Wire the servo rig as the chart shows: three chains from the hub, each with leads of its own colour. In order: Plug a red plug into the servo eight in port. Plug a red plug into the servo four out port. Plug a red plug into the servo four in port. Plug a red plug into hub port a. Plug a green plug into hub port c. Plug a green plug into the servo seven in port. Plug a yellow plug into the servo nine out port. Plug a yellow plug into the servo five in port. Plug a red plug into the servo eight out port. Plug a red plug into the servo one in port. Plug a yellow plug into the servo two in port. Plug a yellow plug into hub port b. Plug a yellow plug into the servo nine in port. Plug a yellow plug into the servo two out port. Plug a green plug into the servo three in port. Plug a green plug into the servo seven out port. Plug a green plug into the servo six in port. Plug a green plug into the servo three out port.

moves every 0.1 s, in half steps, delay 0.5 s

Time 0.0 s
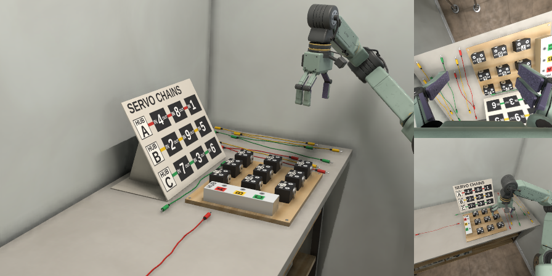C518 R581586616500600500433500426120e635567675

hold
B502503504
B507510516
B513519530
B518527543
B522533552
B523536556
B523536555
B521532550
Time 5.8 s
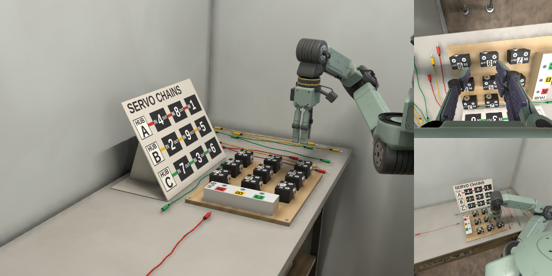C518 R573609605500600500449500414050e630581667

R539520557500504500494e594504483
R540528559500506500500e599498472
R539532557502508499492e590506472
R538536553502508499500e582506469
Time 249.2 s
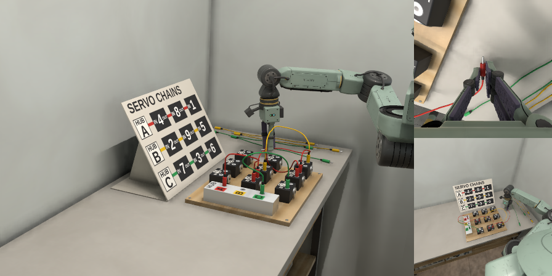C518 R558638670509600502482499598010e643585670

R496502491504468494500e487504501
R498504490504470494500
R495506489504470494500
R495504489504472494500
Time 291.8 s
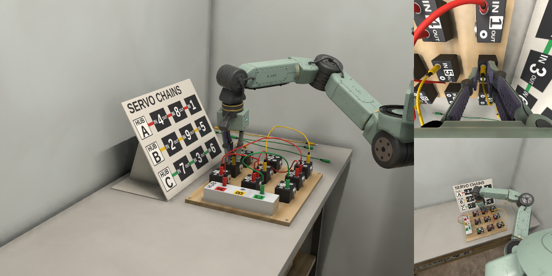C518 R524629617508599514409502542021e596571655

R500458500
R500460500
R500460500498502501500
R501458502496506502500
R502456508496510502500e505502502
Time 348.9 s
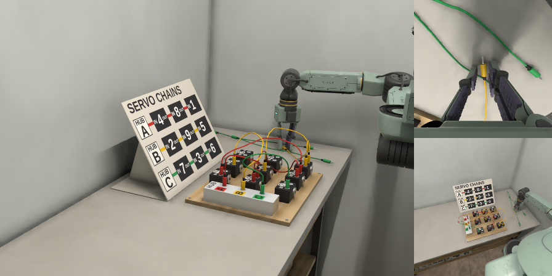C518 R576646694499600499598501520022e662584667

R502504490
hold
R500502500
R500502504
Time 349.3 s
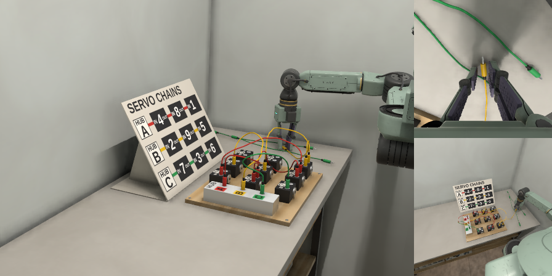C518 R576646694500600499598501520022e662584667

R501502506
hold
hold
R499502503502500499492
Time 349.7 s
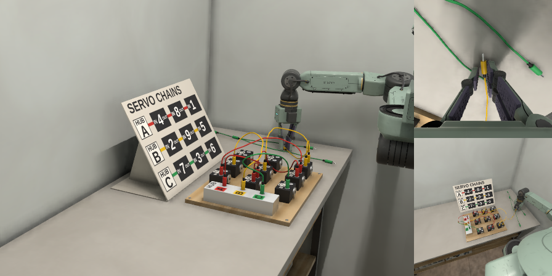C518 R576646693499600499598501520016e663584666

hold
hold
hold
hold
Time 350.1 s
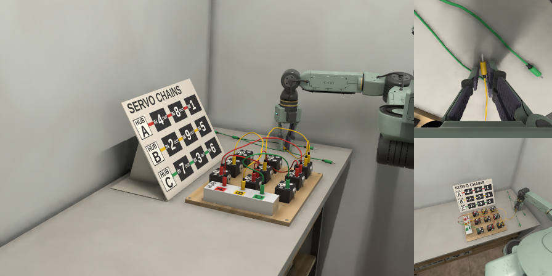C518 R576646693499600499598501520016e662584666

R502502499500500500497
hold
hold
hold
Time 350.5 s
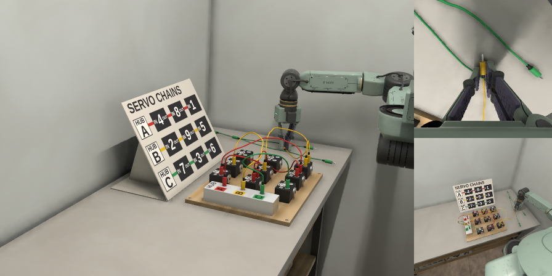C518 R576646694500600500598500520011e662584666

hold
R500500500499500498505
hold
R499500503
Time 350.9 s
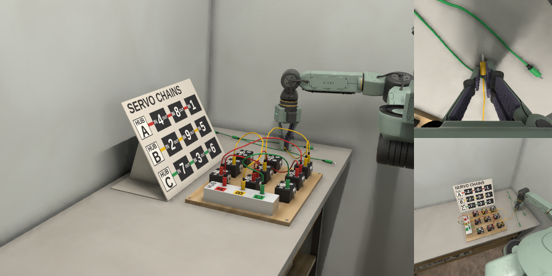C518 R576646694499600500598501520010e662584666

R499500507502500499500
R498502505
R499504503
R500506500
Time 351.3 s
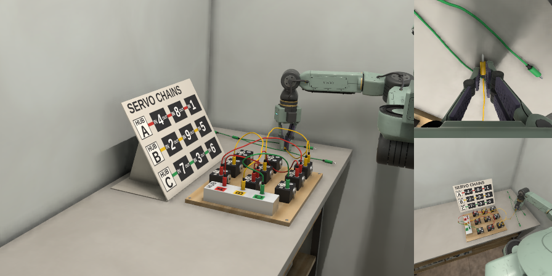C518 R576646694500600499598500520010e662584666

hold
hold
hold
hold
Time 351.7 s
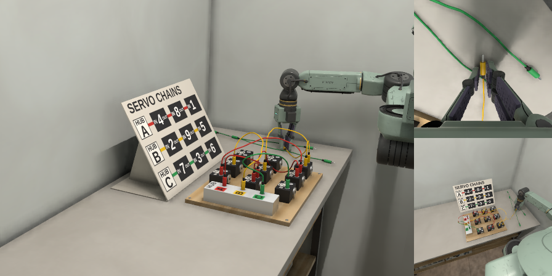C518 R576646694501600500598500520015e662584667

hold
hold
R500502500
R499498503
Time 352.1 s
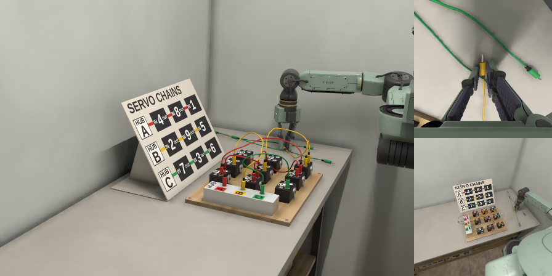C518 R576646694500600500598500520015e662584667

R498498505
R497500508
R498504505
R500508500
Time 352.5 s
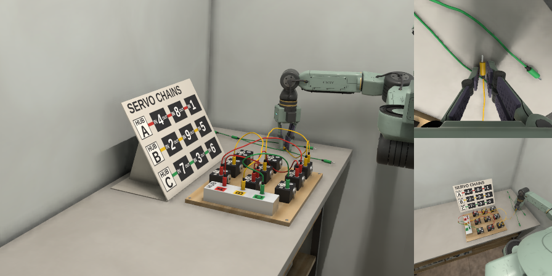C518 R576646694500600500598500520015e662584667

R501506497
R502506495
hold
hold
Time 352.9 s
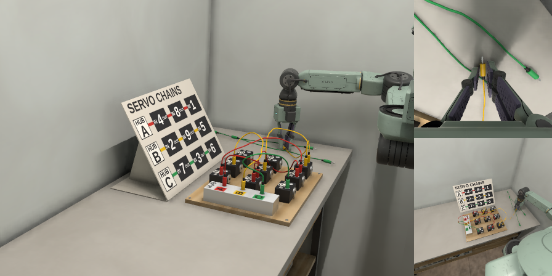C518 R576646695500600500598500520015e661584667

hold
hold
R501508497497500499493
hold
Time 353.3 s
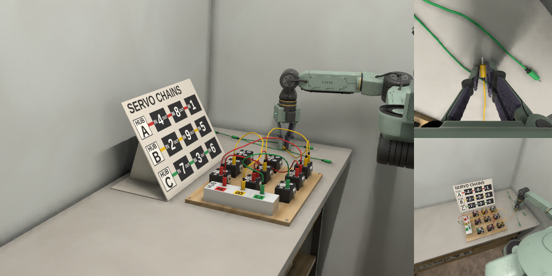C518 R576646695500600500598500520015e661584667

hold
R502506499
hold
R502506499501500497497
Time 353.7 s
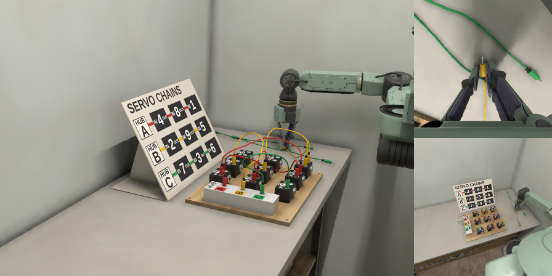C518 R576646695500600500598500520015e661584667

hold
hold
hold
hold
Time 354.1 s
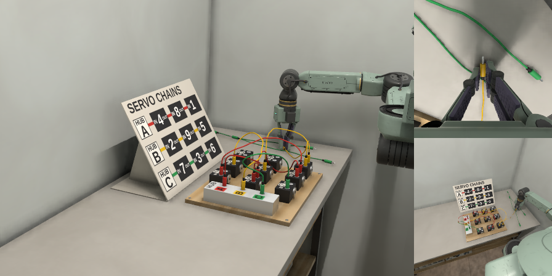C518 R575646695500600499598501520010e661584667

R504492498500496500500
R504478498500492500500
R499470498500492500500
R497472495499492498500
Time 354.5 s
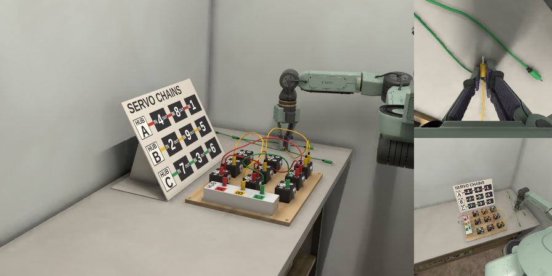C518 R575646695500600500598500520010e661584667

R497482493499488498500
R497490495502484499500
R497492493500480500500
R494492492500478500500
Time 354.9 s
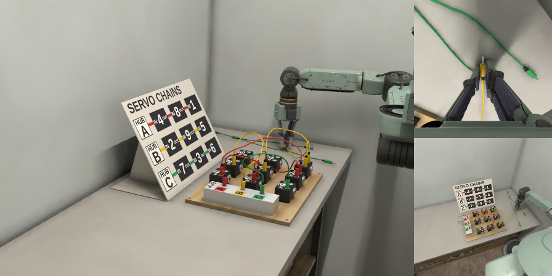C518 R576642695500600500597500524010e662583666

R491492491500478500500
R491492491500476500500
R491492489500474500500
R491492489500474500500
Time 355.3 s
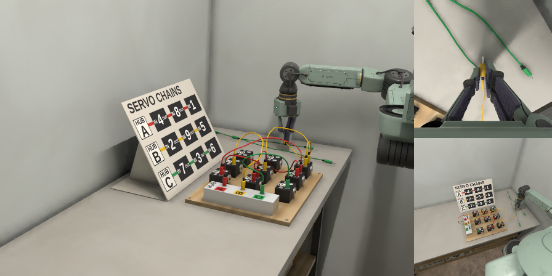C518 R575639693501600500594499533010e661582666

R490494487500474500500
R486494484498472501500
R484494483498470501500
R484496485500470500500
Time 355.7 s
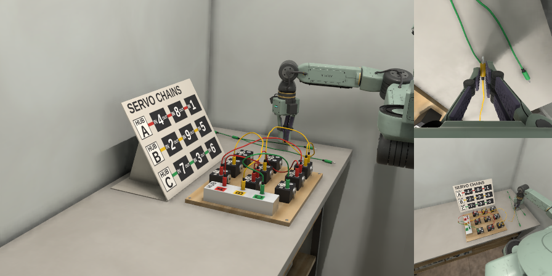C518 R573638691500600500587500550010e660582666

R486496484500468500500
R485498483500466500500
R485498481500466500500
R485498483500466500500
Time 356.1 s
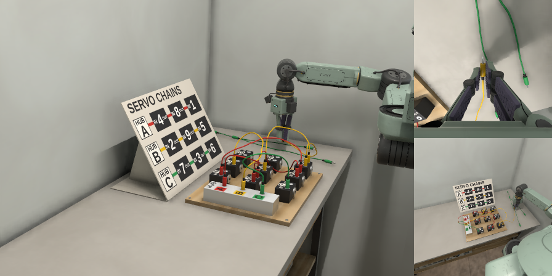C518 R570636688500600500573500569010e658582667

R486498484499464498500
R489498485500464496500
R490500487500464496500
R488500488500462496500
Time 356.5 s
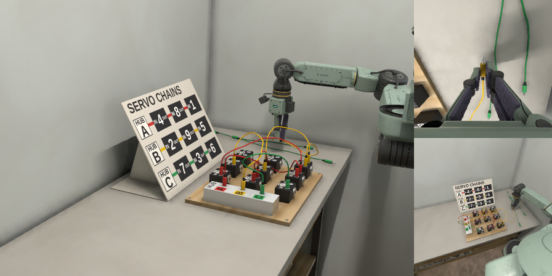C518 R567635684500600500553500585010e655583668

R488502488500462496500
R488502488500462496500
R491502489500464496500
R488502488500462496500
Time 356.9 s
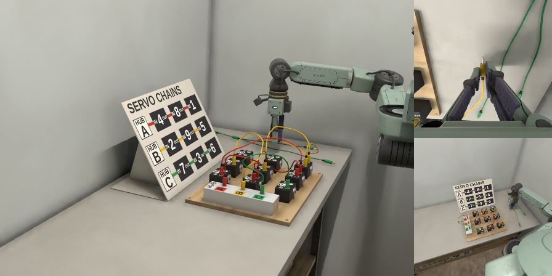C518 R565635681502600500531499595010e653583669

R490502487501462493500
R491502489501464493500
R491504489500464496500
R492504486500464496500
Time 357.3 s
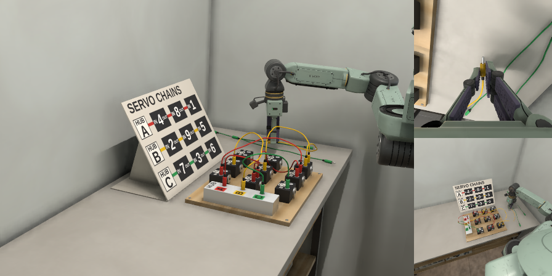C518 R562635679505600501503498600010e649584670

R492504486500466496500
R492502486500468496500
R493504485500468496500
R492504484500468496500
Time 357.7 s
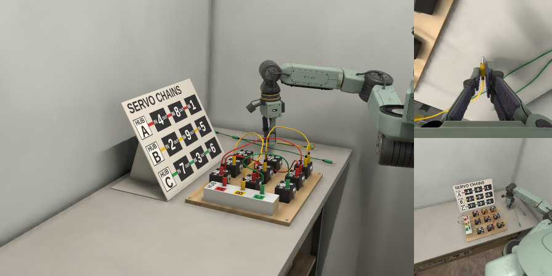C518 R560636676509599504472499596010e644585670

R492504482504470494500
R493504481506472495500
R495504480506474495500
R497506479506474495500
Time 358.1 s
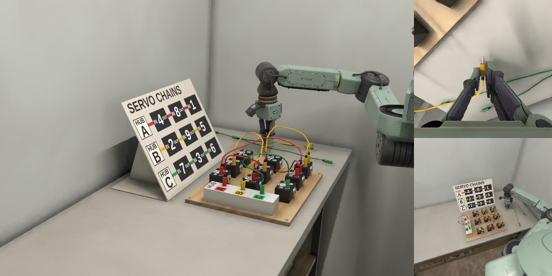C518 R558637673511599507448500585010e641585671

R495508480506476495500
R495508480506478495500
R495506480505478496500
R498506481505478496500e491504500
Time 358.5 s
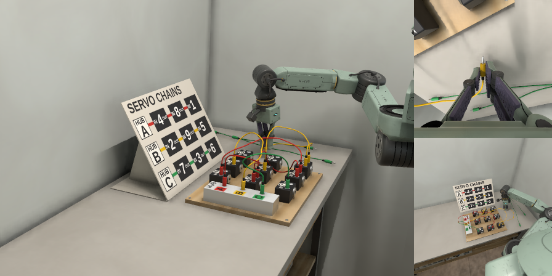C518 R557637669513598513433499574010e638584671

R499508483505480496500
R497508484505482496500
R496508486505482496500
R496510491505482496500
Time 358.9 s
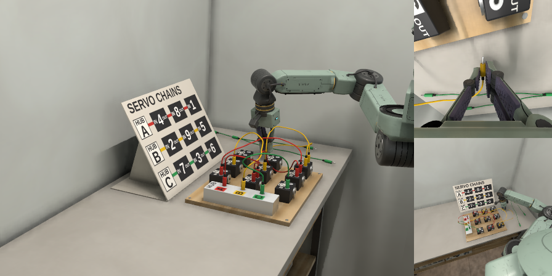C518 R555639664514597520419499559010e635583670

R497508495
hold
hold
hold
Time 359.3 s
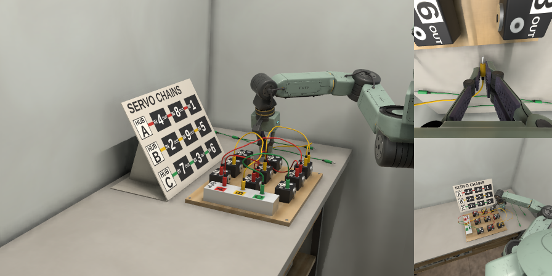C518 R555641661514596525412500548010e634584670

R498510496
R497520493500498500500
R497516495
hold
hold
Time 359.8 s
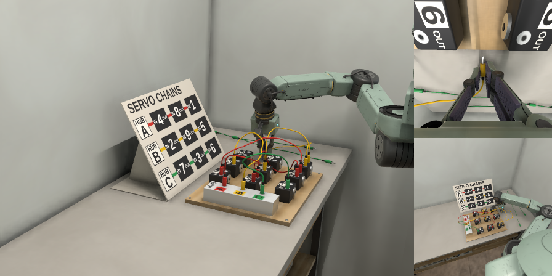C518 R555642660514595528409501542010e632584670

hold
R497498497
R492498493501502502500
R493498490
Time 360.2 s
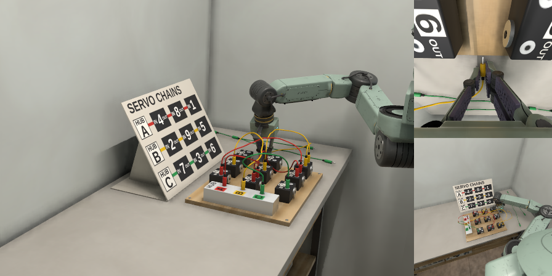C518 R554645659513595528409501541010e632585670

R497500493
R498500496
R498500496496500502500
R498498496495500503500
R497496495493498503500
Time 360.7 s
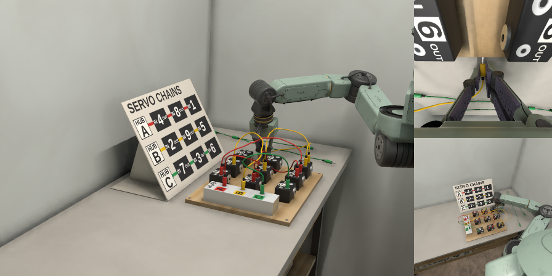C518 R553644658513595528409500542010e631585670

R497492493491498504500
R497490493489500505500
R495488489487500506500
R494488487487500506500
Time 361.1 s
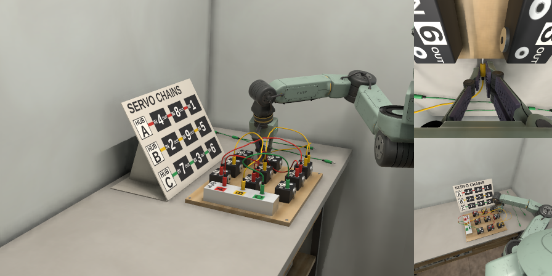C518 R553644658512596527410500543010e631585671

R493488485485498507500
R492488484485498507500
R492490484486500509500
R493494485485500507500
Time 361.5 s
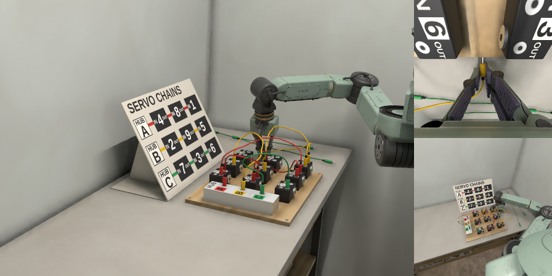C518 R553643658510597521410500543011e633586671

R493496485485498507500
R492496488485500507500
R494498487487500506500
R495498489489500505500
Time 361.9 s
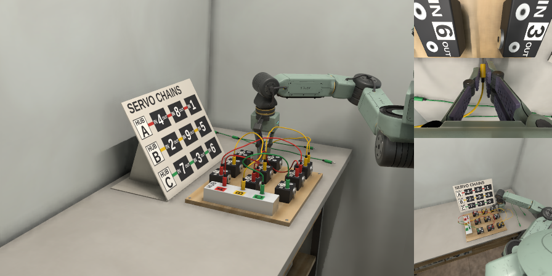C518 R552641656506599513409500542011e635588671

R497500493493500503500
R498500496496500502500
hold
R499500498
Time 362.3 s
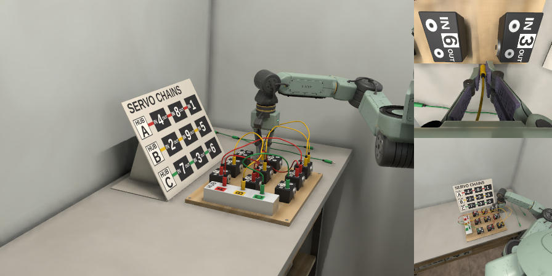C518 R551640653501600504409500542010e637591672

hold
R500496500
R501492502498500501495
R501480502
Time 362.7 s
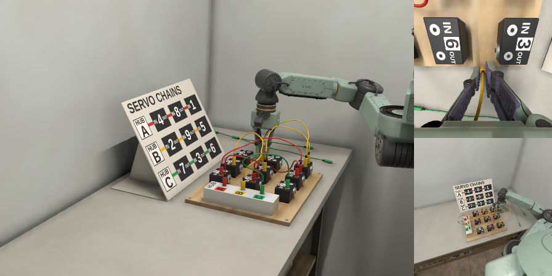C518 R551640653500600501409500542010e638592672

R502468504500500500500e502470495
R501458502e503448488
R499454503
R500448504
R501442506
R501436506
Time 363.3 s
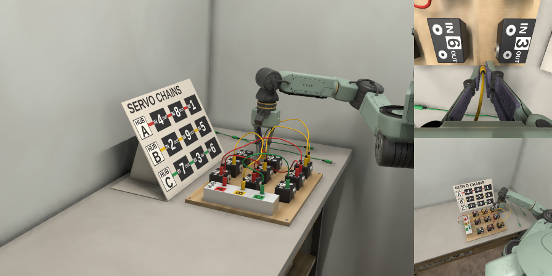C518 R551638653499600500409500542010e638592672

R496432506
R494438507499498498500
R489446505
R473454488
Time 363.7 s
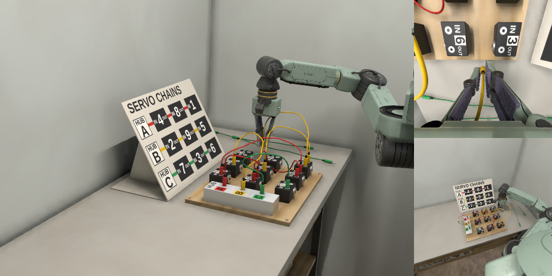C518 R551626654499600500409500542010e638582670

R457462465
R449474451498500501500
R449492451495500503500
R457522458490500507500
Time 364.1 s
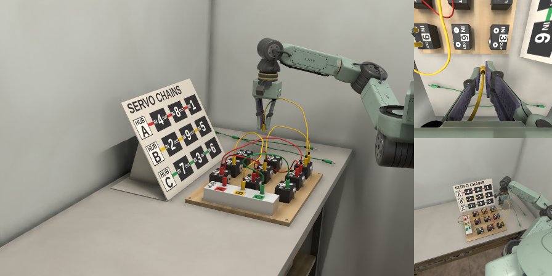C518 R550612655500600499409500541010e635575667

R463550467484500509500
R472564473483500510500
R477566473482500508500
R481556469
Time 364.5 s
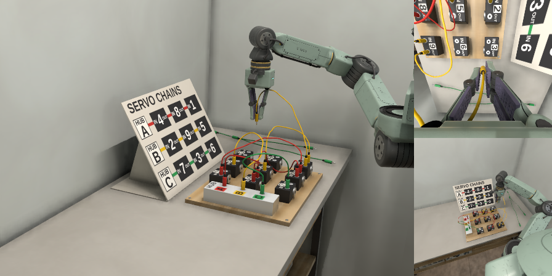C518 R541605647500600498409501541010e624571665

R486546465495500503500e494516505
R491532467
R491524467
R489518466
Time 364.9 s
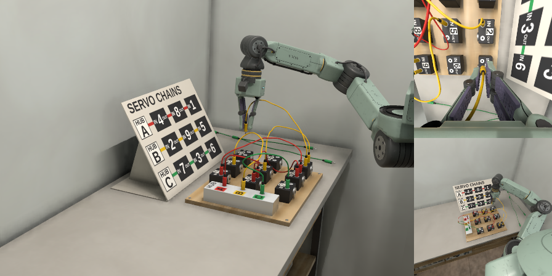C518 R534614641495599489409500541010e621578667

R488514468
R493508479
hold
hold
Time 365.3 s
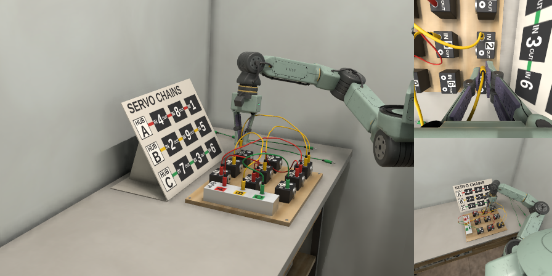C518 R531624634493598484409500541010e620583669

hold
R500504500
R503508501
R503510501
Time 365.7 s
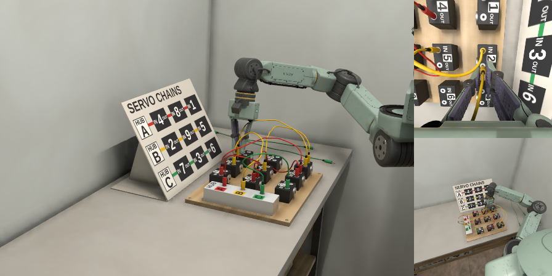C518 R528627627493598484409500541010e616584668

R501508502
R498506501
R500506500
R500510500
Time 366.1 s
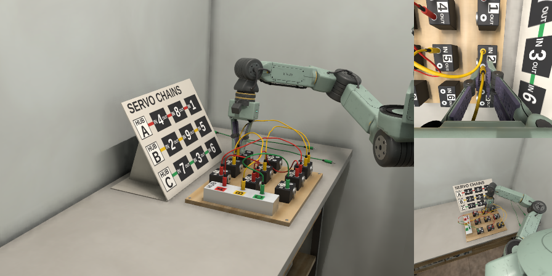C518 R528628627493598484409500541010e616584668

R500510500
hold
hold
hold
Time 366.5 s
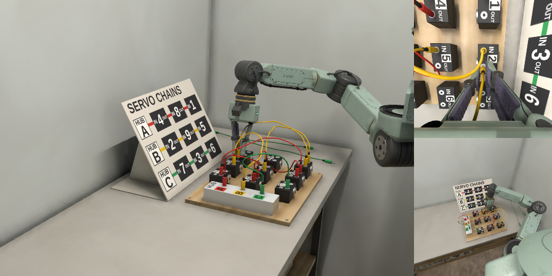C518 R528629628493598484409500541010e617585669

R500508500
R500512500
R500516500
R500518500
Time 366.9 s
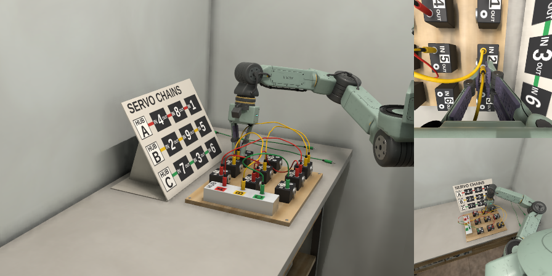C518 R528630628492598483409500541010e617585669

R500520500502500499500
R501518502
R501518502
hold
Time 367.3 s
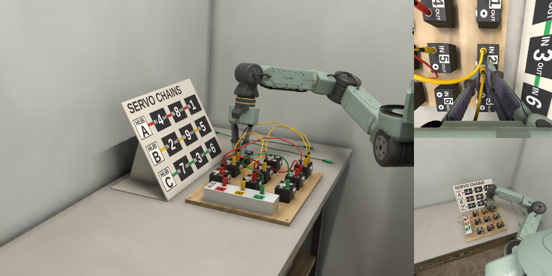C518 R529631628492598483409500541010e617586669

hold
R501508502
R501500502
R501498502
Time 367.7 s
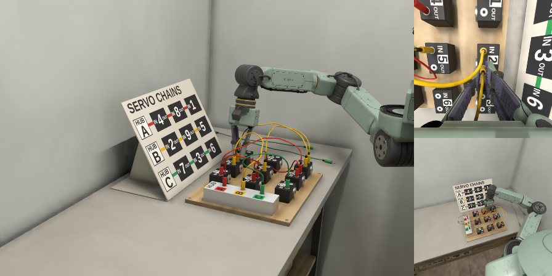C518 R529632627492598484409499541010e617586669

hold
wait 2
R499500503500500500515
R499500503500500500512
hold
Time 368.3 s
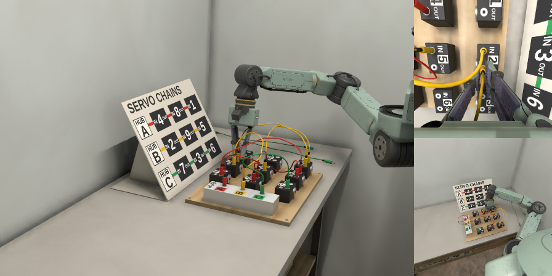C518 R528632627492598484409500541010e617586669

hold
hold
hold
R500480500
R500460500
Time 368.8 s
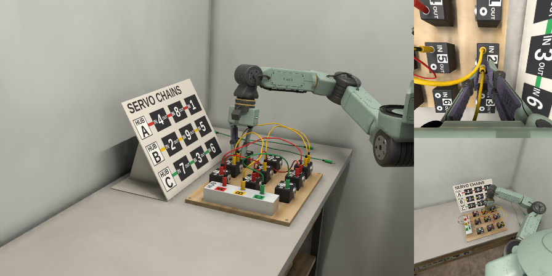C518 R528632628492598484409500541019e617586669

R502450499
R502450499
R500446500504500498500
R498440501505498497500
R503436501505496497500
